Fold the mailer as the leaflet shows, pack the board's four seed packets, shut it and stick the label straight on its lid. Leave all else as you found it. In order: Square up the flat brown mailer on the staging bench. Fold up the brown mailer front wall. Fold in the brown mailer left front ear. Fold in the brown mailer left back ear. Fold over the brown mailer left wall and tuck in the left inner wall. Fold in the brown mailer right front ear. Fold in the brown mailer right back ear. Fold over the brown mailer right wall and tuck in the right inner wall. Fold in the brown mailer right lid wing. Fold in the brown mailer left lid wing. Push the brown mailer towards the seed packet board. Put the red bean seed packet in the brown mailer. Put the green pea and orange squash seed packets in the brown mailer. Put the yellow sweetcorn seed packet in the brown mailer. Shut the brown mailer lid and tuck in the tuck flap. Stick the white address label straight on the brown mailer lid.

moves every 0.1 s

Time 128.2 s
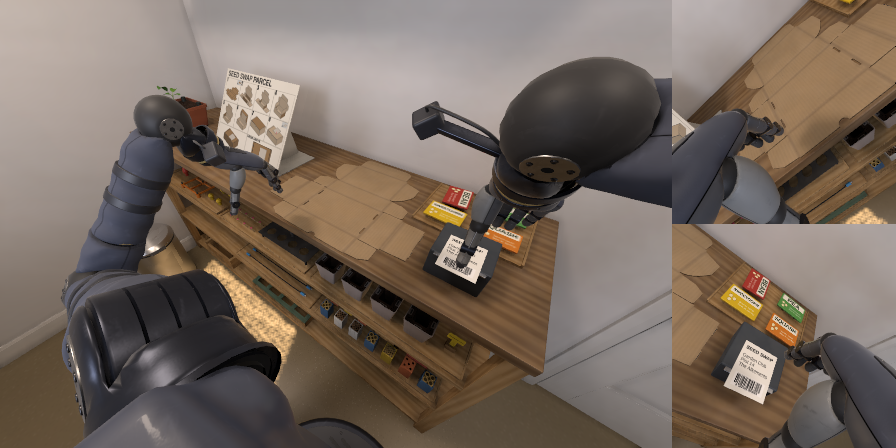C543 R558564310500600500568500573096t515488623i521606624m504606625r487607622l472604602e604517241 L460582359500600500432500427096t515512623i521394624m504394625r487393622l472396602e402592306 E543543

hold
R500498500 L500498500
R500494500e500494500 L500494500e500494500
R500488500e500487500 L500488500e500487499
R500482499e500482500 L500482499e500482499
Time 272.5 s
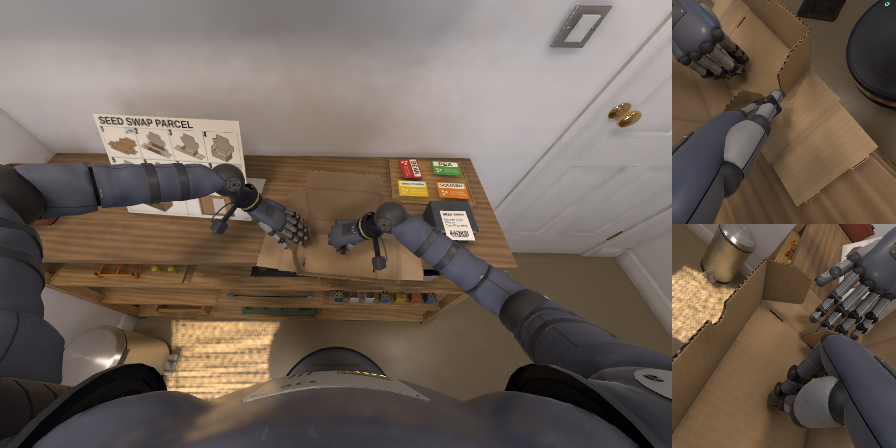C556 R510657331501599512401499513000t511546623i521543623m504552625r487551622l472553610e594615275 L457650341475596513405473517027t555396574i526359600m505348604r483357600l460377585e394558298 E500556

L506501500498501500500m500498497r501501500
L505501500498500500500m499498497r500498497
L505501500498500500500m499500499
L506501500498501500500r499494493
L506501500499500500500
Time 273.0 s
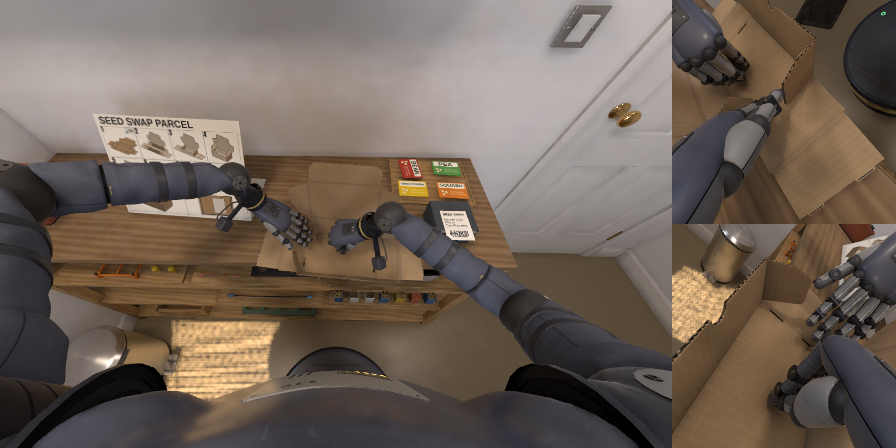C556 R510657331501599512401499513000t511546623i521543623m504552625r487551622l472553610e593615275 L460650341475596510405474519025t555396574i526359600m504352609r483356598l460377585e396559300 E500556

L505501500m500495494r499495494
L505501500r499498497
L506501500e504497503
L506501500500499500500r499499498
L504501500r499497497
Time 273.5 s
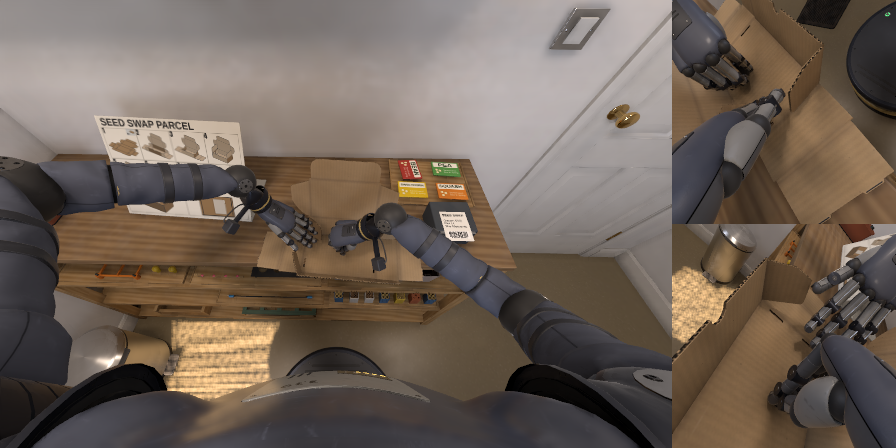C556 R510658331501599512401499513000t511546623i521543623m504552625r487551622l472553610e593615275 L463651340475596510405474518027t555396574i526359600m504350606r482354594l460377585e398560302 E500556

Lr499497497
hold
Lr499501502
Lr500502503
L495500501499499499500r500503504
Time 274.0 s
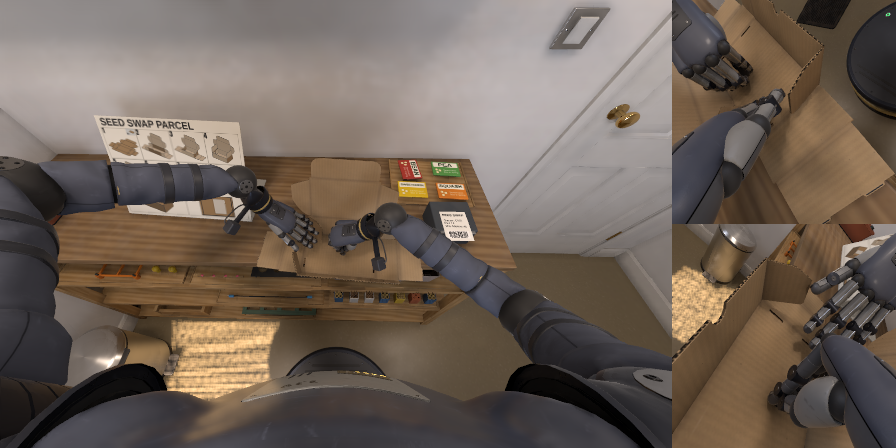C556 R510658331501599512401499513000t511546623i521543623m504552625r487551622l472553610e593615275 L463651340475596510405474517027t555396574i526359600m504350606r482353595l460377585e398560302 E500556

L485501501498498499500r500502502
Rt506517493 L477501501498497499500r499501501
L475501500498496499500r499502502
L475501500498496499500r500502502
L476501500498497498500r501501501
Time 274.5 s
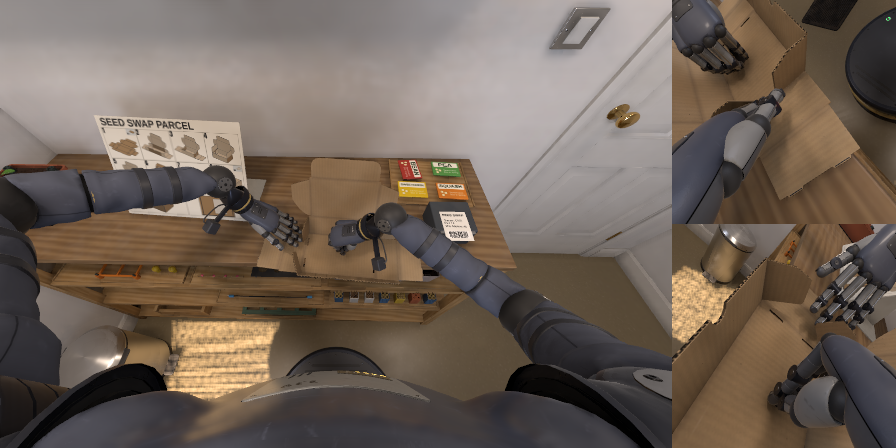C556 R510658331501599512401499513000t511546623i521543623m504552625r487551622l472553610e593615275 L451651339477597505404477512027t555396574i526359600m504350606r482356598l460377585e391560296 E500556

L476501500498497498500e488498488
L475501500497496499500r500499499
R501509498 L480502496498494498500
R501505498 L489505487500491496500
R501501499 L495506480501488494500
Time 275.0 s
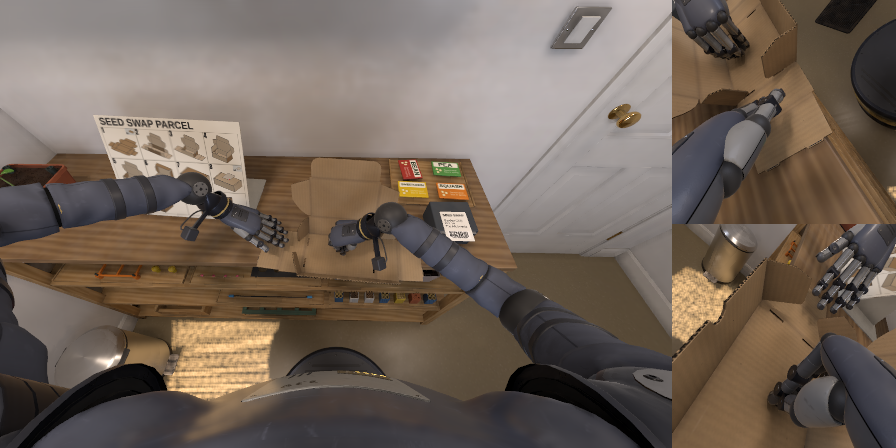C556 R510658331501599511401500512000t512547623i521543623m504552625r487551622l472553610e594615274 L442652334483598501402483501027t555396574i526359600m504350606r482355597l460377585e384560287 E500556

R501498499i499497498 L497506477501487494500
R504496499t505515494i499498498m500493497 L498505476502487494500
R508497500t505512495i499499499m500493497 L498506475502487494500
R510499500t505511496m500494497 L497506476501486494500
R510500499t505509497i500500499 L497507476501487494500
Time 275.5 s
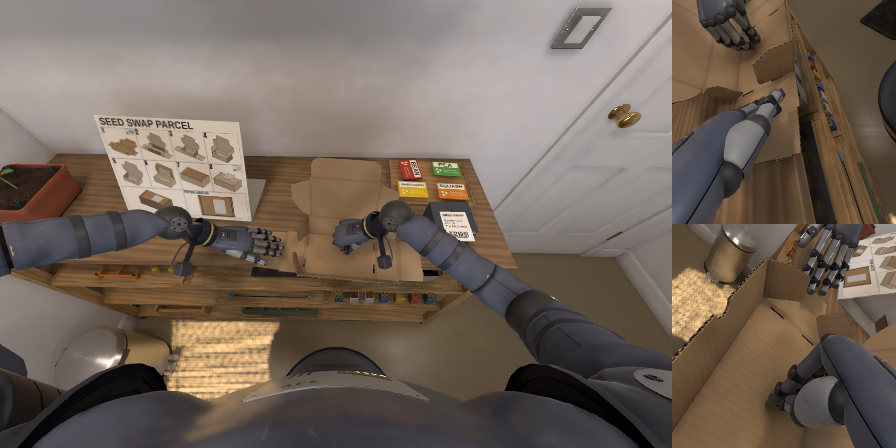C556 R513656330501599510401500512000t511547623i520544623m503553626r487551622l472553610e596614274 L441655321494600500403494475027t555396574i526359600m504350606r482355597l460377585e375561273 E500556

R510500499t505510496 L497506477502487494500e489497477
R510500499t506510497 L497506476501487494500
R510500499 L497506476501487494500
R510501499t506511496i500499499 L497507476501487494500
R507501499t505507498i500501500m501495498 L499507480502488495500
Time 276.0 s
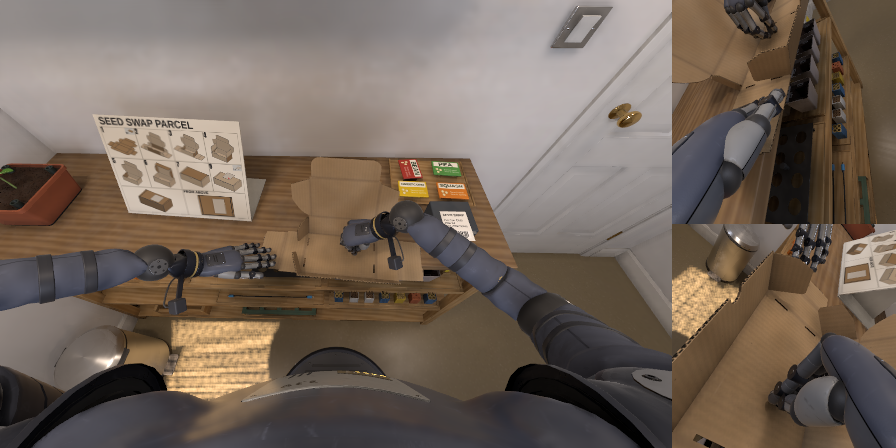C556 R519656330501599510401500512000t511547623i521544623m503553626r487551622l472553610e600613272 L439658309505600503412506452027t555396574i526359600m504350606r482355597l460377585e369560260 E500556

R504501500 L503507486503491496500
L507506491503494496500
R500502500t505505499i500502501 L507506492502494497500
Rt505504499m501495498 L506505492502494497500
R500501499t505503499i500503501m501496498 L506505492503494498500
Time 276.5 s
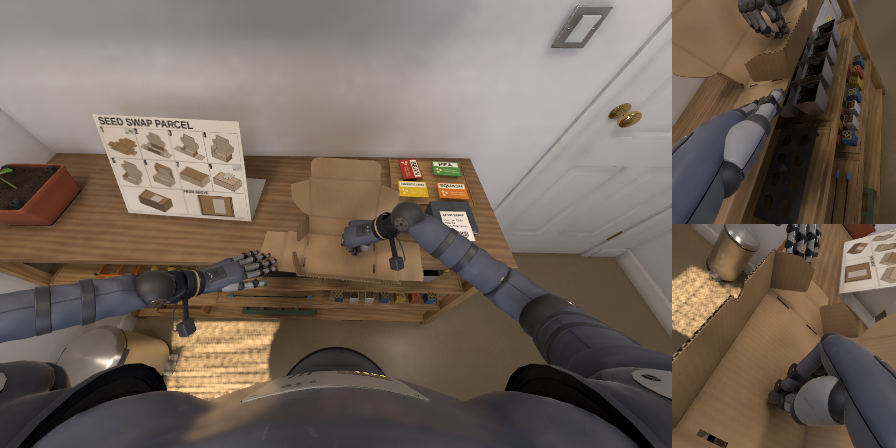C556 R519657330501599510401500512000t511547623i521546624m504553627r487551622l472553610e601612271 L443661304511599509420514442027t555396574i526359600m504350606r482355597l460377585e368565252 E500556

R500501500t504500500i500503501 L505505493503494498500
Rt504503499i500501500 L505505493502495498500
R500502500t505508497i500499499m500494497 L504505494502495498500
Rt505510496i500499499 L505505494503494497500
R500502500t505511496i500499499m500494497 L506506492503493497500
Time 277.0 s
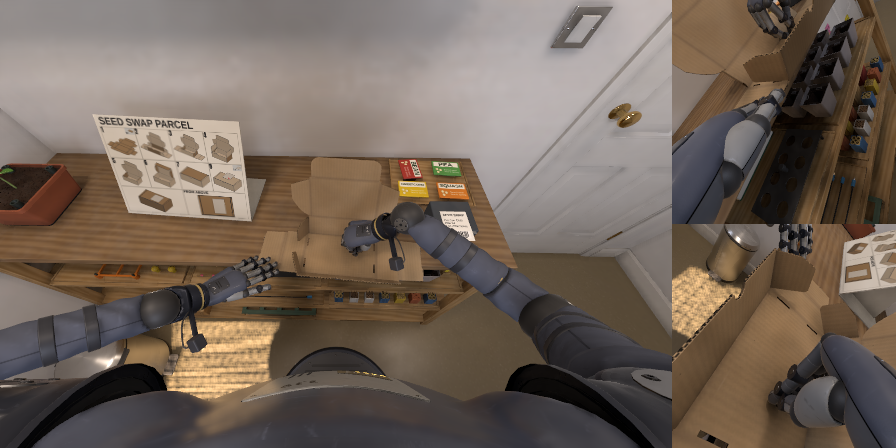C556 R519657330501599510401500512000t511547623i521544623m503553626r487551622l472553610e601613271 L446664300514598514427520434027t555396574i526359600m504350606r482355597l460377585e369574241 E500556

R501503500t505512495i499498499m501494497 L507507491504493497500
Rt505513495 L508508490504492497500
R501504500t506514494i499497498m501493497 L510510487504490496500e517529456
R501505500t506516494i500496498 L511511485505488495500
R501506500t506517493m501492497 L511512483506486495500
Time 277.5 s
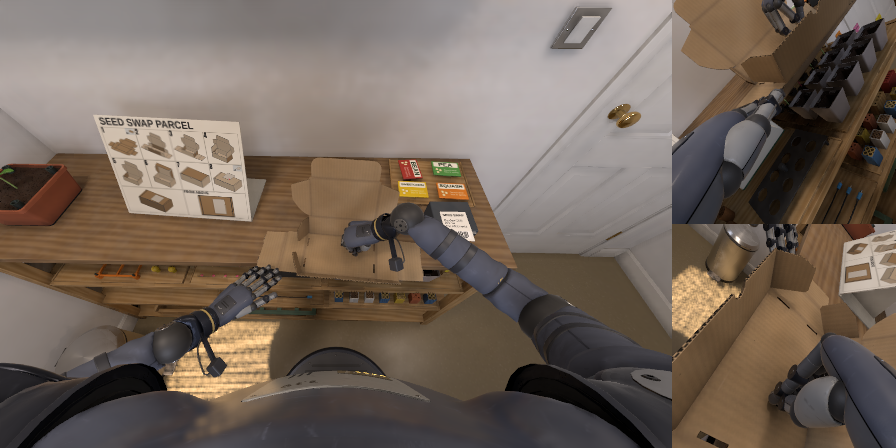C556 R519658330501599511401500512000t511547623i520544623m503552625r487551622l472553610e601613271 L451669294518595525443531424027t555396574i526359600m504350606r482355597l460377585e377589219 E500556

R501507500t506516493m501493497 L512513484506486495500
R501508500t505513495i499498499m501494498 L513515491507487495500
R501509500 L515517499507487494500
R502510500t506515494i499497498 L517519503507488494500
R502511500t506514494 L517519504507488494500
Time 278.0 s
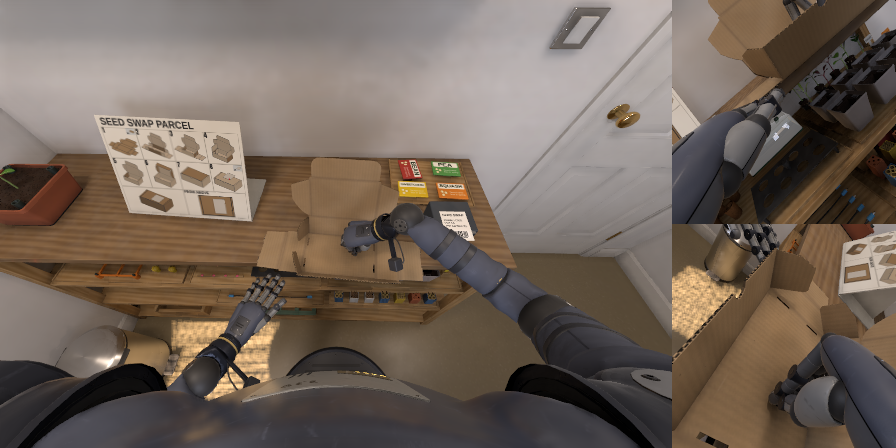C556 R519658331501599511401499512000t511547623i520544623m503552625r487551622l472553610e600613272 L458677292520588542467547418027t555396574i526359600m504350606r482355597l460377585e408606191 E500556

R502512500 L517518504506487494500
R502513500t506515494 L517517504506488494500e574517486
Rt506517493i500496498m501493498 L511511504504493496500
L504504503
hold
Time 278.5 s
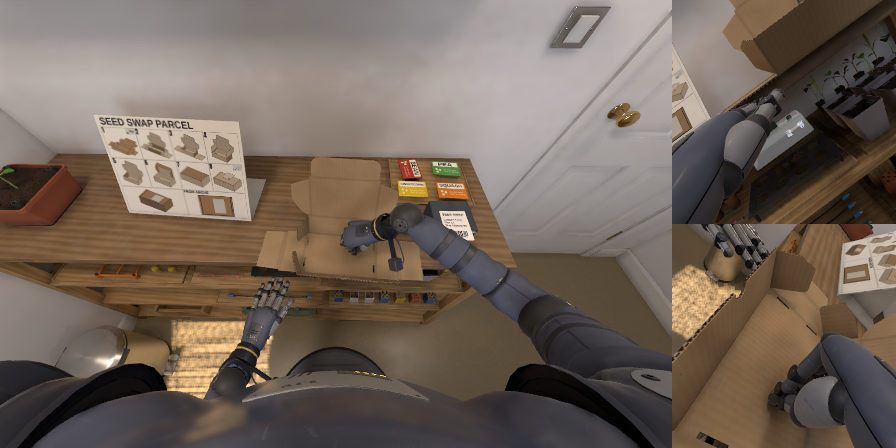C556 R518657331500599512401499512000t511547623i521544623m504552625r487551622l472553610e600613272 L464683293520584551482555418027t555396574i526359600m504350606r482355597l460377585e436613185 E500556

hold
Rt505515495i499497499m501494498 L501500503
Rt505514495i499498499 L501500505
Rt505512496i500499499m501495498 L501500506500500500500
Rt505507497i500500499m500496498 L500501507
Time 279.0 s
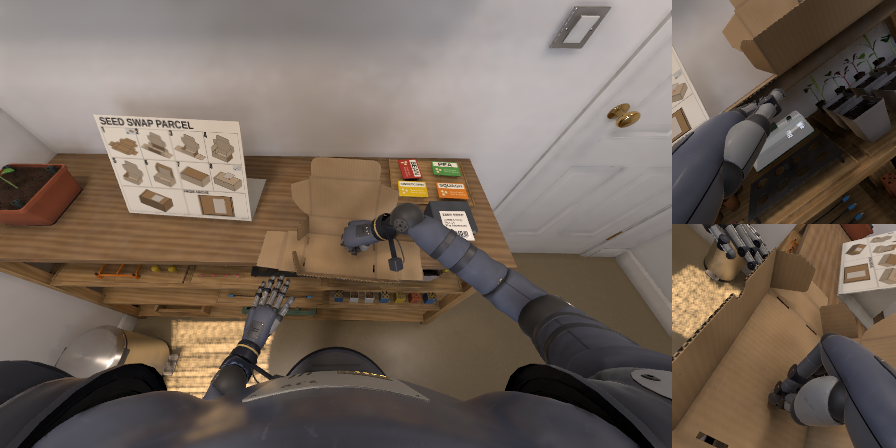C556 R519657331501599512401499512000t511547623i521545624m504552625r487551622l472553610e600613272 L464682295520583551482555418027t555396574i526359600m504350606r482355597l460377585e436614186 E500556

L501501507
Rt505511496i500498499m501494498 L501500507500500500500
Rt506520491i499493496m501492497 L500500507
Rt507521490 L500501508
Rt506518492i499495497 L501501507501500500500
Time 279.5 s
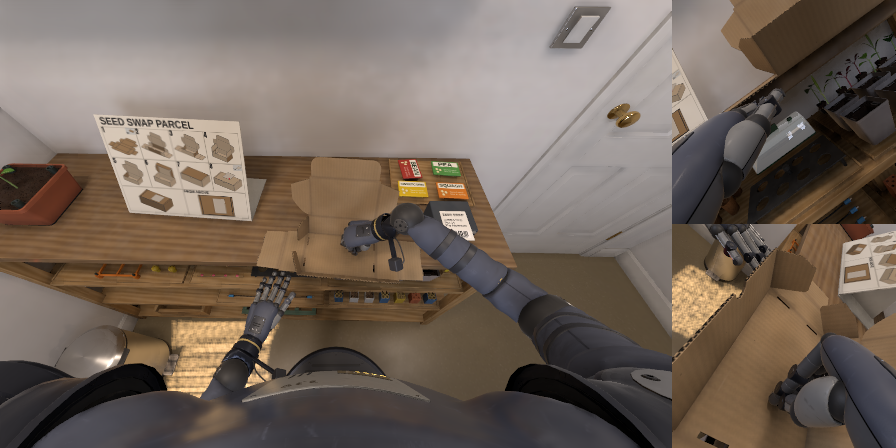C556 R519657331501599512401499512000t511547622i520543623m503552625r487551622l472553610e600613272 L464683298520583552482555419027t555396574i526359600m504350606r482355597l460377585e435616188 E500556

Rt507525488i500492495m501491496 L501500507
R502513500t508528485i500489494m502490496 L500500507
Rt509532481i500487493m502489495 L499498505500500501500
Rt510534479i500486492m502488494 L498496503
Rt509532480 L497496502500501502500
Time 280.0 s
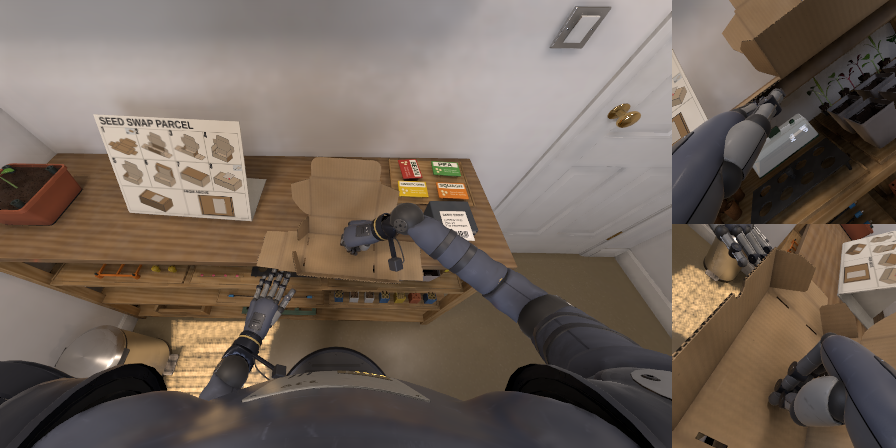C556 R518658331500599512401499512000t512550622i520543622m504552625r487551622l472553610e600613272 L464681300519583553481556419027t555396574i526359600m504350606r482355597l460377585e435616189 E500556

Rt509532480 L498496502500501502500
Rt509532479m501487494 L498495502501501502500
L497495502501501502500
L497496502500501502500
Rt508532480 L497496503500502502500
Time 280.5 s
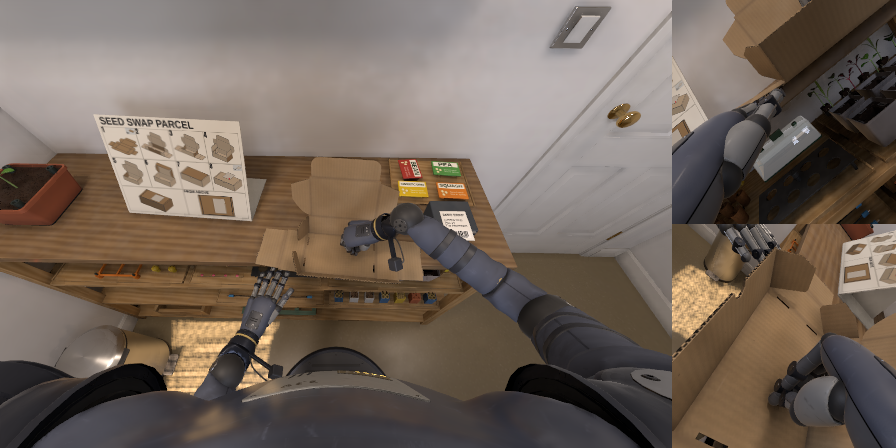C556 R518658331500599512401499512000t512550621i521542622m504552624r487551622l472553610e600613272 L463679300517583553477556420026t555396574i526359600m504350606r482356598l460377585e432615188 E500556

L496496503501502502500i500498497r500499499
L496496503501502502500i500497496m500497495
Rm501488495 L497496503501502502500i500496495m500496495r500499499
Rt508531480 L497496503501502502500i500496494m500496494
Rt508530481i498488493 L497495503501502502500i500495493m500495493
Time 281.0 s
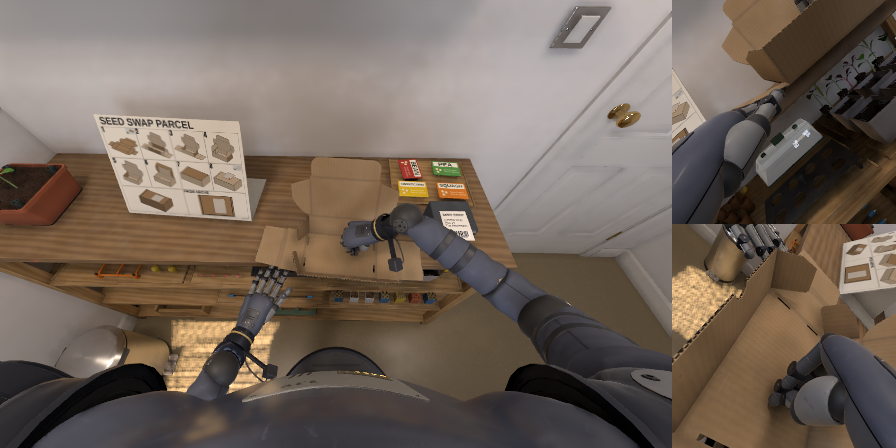C556 R518658330500599511401499512000t512552621i520542622m502551624r487551622l472553610e600613272 L461677301515583554471556422026t555396574i527360602m504350606r482355597l460377585e427614189 E500556

Rt508526485i499490495m503490497 L496495504501502502500i500495492m500495493
Rt508527483m503490496 L496496504501502502500i500495491m500495492
Rt508526485 L497496504500503500500i500494491
Rt508524486i499491495m503491496 L496496505500503500500i500495491m500497493
Rt508525486m503490496 L496496505500503500500m500499496
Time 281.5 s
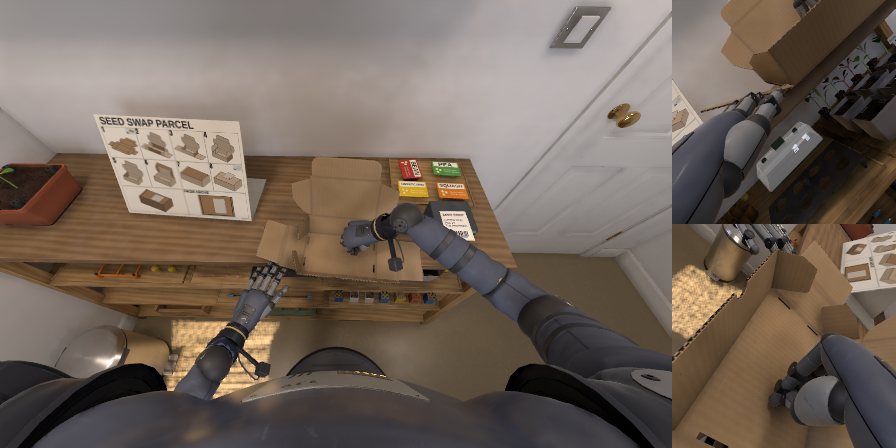C556 R518658331501599512401499512000t512552621i520542622m502551624r487551622l472553610e600613272 L458675302516583553466555424029t555396574i527358597m504346599r482355597l460377585e420613192 E500556

Rt508526485i499490495 L497496505500503499500
Rt508529481i498488493m502489495 L497497505500502499500i499496495m500500501
Rt508528483i498489494m502489496 L496497505500502500500i499492490m500501503
Rt507525485i499491495m503490496 L496497504499503500500i498495495m500501504
L497496504499503500500m500503504
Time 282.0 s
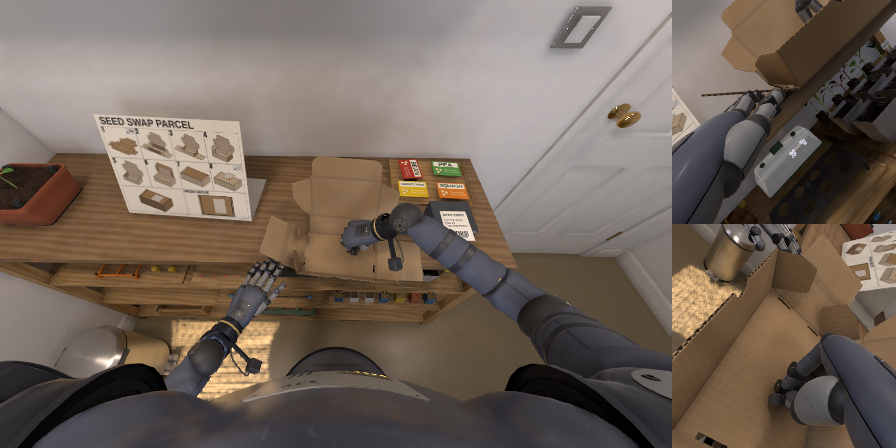C556 R518658331501599512401499512000t512552621i520542622m502551624r487551622l472553610e600613272 L456673304519584551461555426030t555396574i526355593m504346601r482355597l460377585e411612196 E500556

L497497504500503500500i499498499m500501502
Rt508530481i499488493m502488495 L497497504500503500500i500498499
L497497505499502500500i501499499m500499499
L497496505499502500500i501498497
L497497505499503500500i501499498
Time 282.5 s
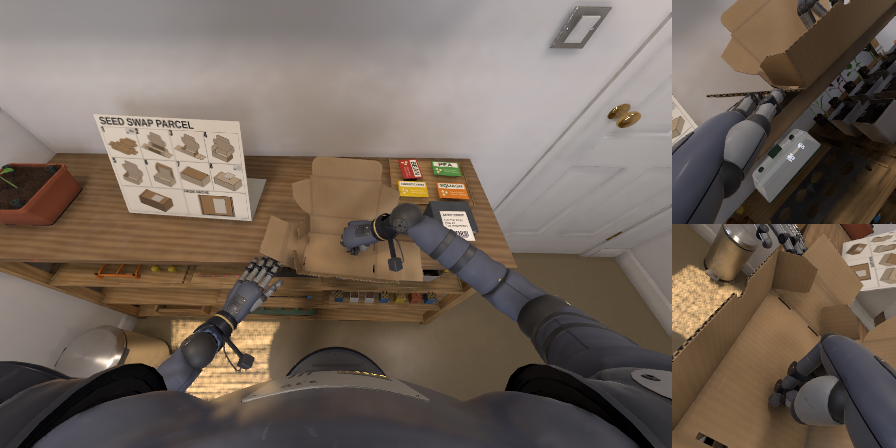C556 R518658331501599512401499512000t512553621i520541621m502551624r487550622l472553610e600613272 L455671306521584550458554427030t555396574i526356595m504347602r482355597l460377585e404610200 E500556

Rt508528482m503489496 L497497504499503500500i501499499
L497497504499503500500i501499499
L497496505499503500500i500499499
L497496506499503500500i500499499
Ri499489494 L497497505499503500500i499499499
